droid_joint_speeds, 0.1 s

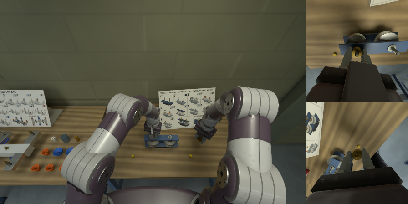R joints 15 15 33 101 0 31 -146, 401 -278 174, 0 0 -100, -76 -65 0, 30. L joints -26 34 29 80 1 36 11, 452 -6 127, 0 -1 -100, -26 -97 1, 31. Torso joints 805. Base. Camera 25 -2 835, 72 -1 -70, -1 -100 0

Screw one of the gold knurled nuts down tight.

[0.00, 0.00, 0.00, 0.00, 0.00, 0.00, 0.00, 1.00, 0.01, 0.00, 0.01, 0.00, 0.02, 0.00, -2.10, 0.77, 0.000, 0.000, 0.000, 0.00]
